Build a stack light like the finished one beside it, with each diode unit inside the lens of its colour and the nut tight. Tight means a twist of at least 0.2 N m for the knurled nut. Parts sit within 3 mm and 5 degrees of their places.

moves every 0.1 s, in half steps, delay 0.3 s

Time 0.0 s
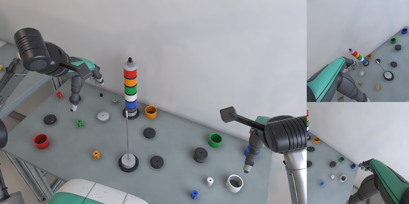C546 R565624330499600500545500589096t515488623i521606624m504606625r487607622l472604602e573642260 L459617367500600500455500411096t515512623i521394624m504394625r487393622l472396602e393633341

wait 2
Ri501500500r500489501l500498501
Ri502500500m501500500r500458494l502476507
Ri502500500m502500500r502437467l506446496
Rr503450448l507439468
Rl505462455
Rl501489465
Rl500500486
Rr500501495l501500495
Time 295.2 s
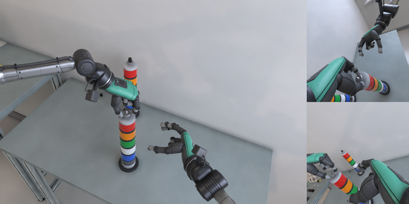C546 R510654359415531542545501589077t515501625i524593625m506592625r490540566l479539559e567618240 L485645375500600500401500487011t516471624i516436625m506455563r490457556l478458551e385593338

L501500503500554500500
L501500503500558500500
L501500503500560500500
L501500503500562500500e566502507
L503500502500562500500
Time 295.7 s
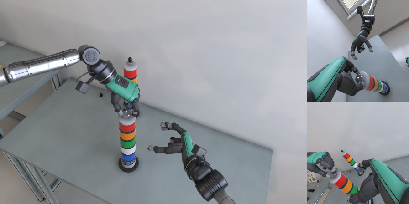C546 R510654359415531542545501589077t515501625i524593625m506592625r490540566l479539559e567618240 L484645375500600500403500525011t516471624i516436625m506455563r490457556l478458551e391597339

L503500502500562500500
L503500502500558500500t497489497
L504500500499552502500
L504500500499542502500
L504500500500530500500
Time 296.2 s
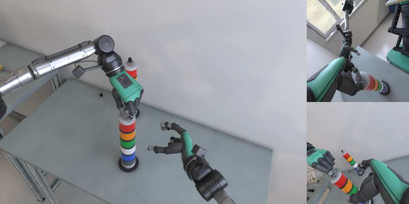C546 R510654359415531542545501589077t515501625i524593625m506592625r490540566l479539559e567618240 L484645375501600500430500572010t516471624i516435625m506455563r490457556l478458551e407598340

L504500500500518500500
hold
hold
hold
Lt498495499i501505499
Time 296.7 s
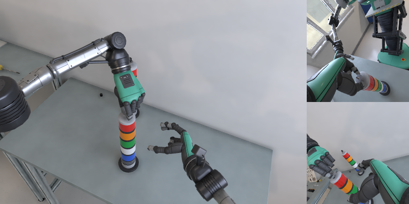C546 R510654359415531542545501589077t515501625i524593625m506592625r490540566l479539559e567618240 L484645375500600499453501588010t516471624i516435625m506455563r490457556l478458551e421597338

Lt500501500i500501500
Li500499500
Lt500501500i500498500
L503500499t499502500i500498500
Lt499502500i500497500
Lt499509500i500493500m500501504r500501502l500501503
Lt499507500m500501506r500503504
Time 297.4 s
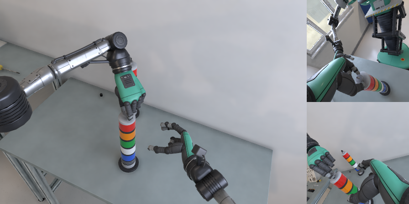C546 R510654359415531542545501589077t515501625i524593625m506592625r490540566l479539559e567618240 L485645375500600500453500588014t517473625i516434625m506455563r490457556l478458551e422597337

Li499496500m500500506r500502506l501502506
Li499498500m500500506r500501503l500501503
Lm500500505r500500502l500500503
Lm500500504r500500502l500500502
L500500500500490500500
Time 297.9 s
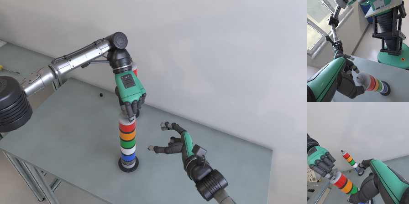C546 R510654359415531542545501589077t515501625i524593625m506592625r490540566l479539559e567618240 L485645375500600500453500588024t516481625i516427625m506456568r490460560l478460554e422597337

L500500500500474500500r500500502
L497498501500456500500m500500501r500500502l501500501e427500512
L497498501500438500500r500500502
L498498499500424500500
L498496499501414498500r500500501l500501501
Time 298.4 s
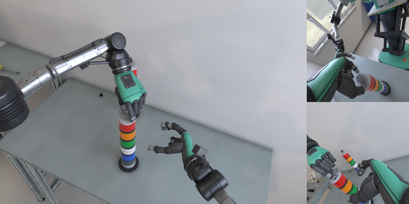C546 R511654359415530542545501589077t515501625i524593625m506592625r490540566l479539559e567618240 L485645375500600500446500584026t516481625i515425625m506456573r490460564l478460558e418598338

L498498499501408498500e400488491
L498500499501406498500
L501498498501406498500
L501498498501408498500
L501500498501410498500
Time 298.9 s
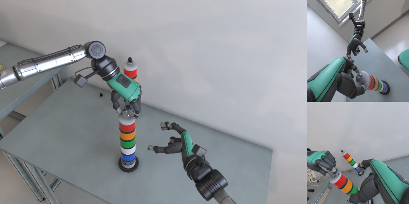C546 R510654359415531542545501589077t515501625i524593625m506592625r490540566l479539559e568618240 L485645375499600500408499539026t516481625i515425625m506456574r490460566l479461559e394597340

L500500500501410498500e490464494
L502498501501410498500
L502496501501408498500
L501504498500406500500e543486510
L502500501501406503500
